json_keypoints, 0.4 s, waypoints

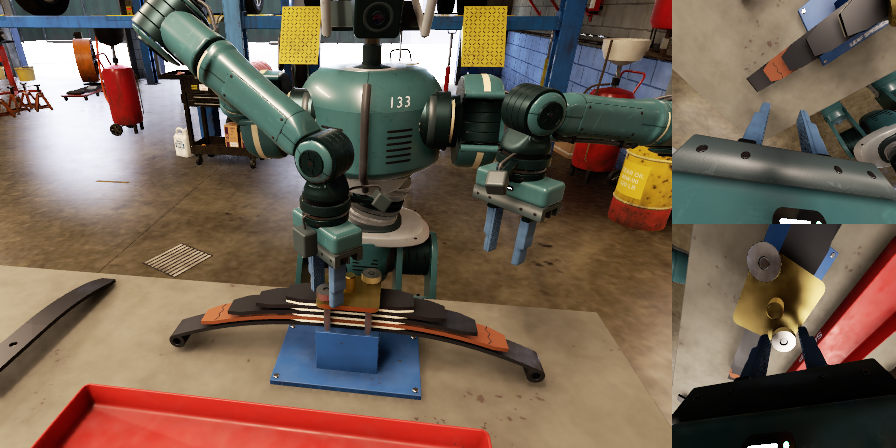R 410 -28 163, 0 0 -100, 73 69 0, 39. L 338 233 215, 0 0 -100, -72 -69 0, 39. Base. Camera 934 64 540, -88 -13 -45, -15 99 0
{"right": {"points": [410.0, -28.9, 283.3, 388.5, -48.9, 163.2, 431.7, -8.1, 163.4]}, "left": {"points": [337.9, 233.5, 335.1, 316.6, 212.9, 215.2, 358.8, 253.6, 215.0]}, "base": [0.0, 0.0, 0.000]}

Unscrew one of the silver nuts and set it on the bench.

{"right": {"points": [410.4, -28.9, 283.7, 390.7, -27.7, 163.8, 429.1, -29.4, 163.6]}, "left": {"points": [338.1, 233.3, 335.2, 316.7, 212.6, 215.3, 359.0, 253.4, 215.2]}, "base": [-0.1, -0.2, 0.000]}
